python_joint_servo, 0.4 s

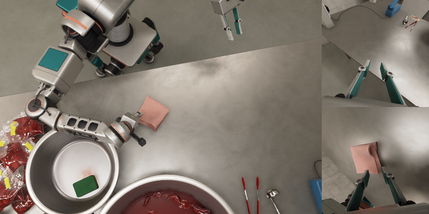R joints 139 80 -101 99 -97 117 -20, 527 -442 59, -6 45 -89, 7 -89 -45, 44. L joints 137 34 -85 110 -130 93 31, 686 95 191, 63 -22 -74, -33 -94 0, 36. Torso joints 127. Camera 748 -588 1219, -14 21 -97, 83 55 0
right.servo_j([2.421, 1.391, -1.765, 1.734, -1.688, 2.047, -0.349])
right.gripper.move(0.044)
left.servo_j([2.394, 0.601, -1.477, 1.915, -2.263, 1.631, 0.550])
left.gripper.move(0.036)
torso.move(0.127)

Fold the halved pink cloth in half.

right.servo_j([2.366, 1.381, -1.785, 1.730, -1.651, 1.992, -0.439])
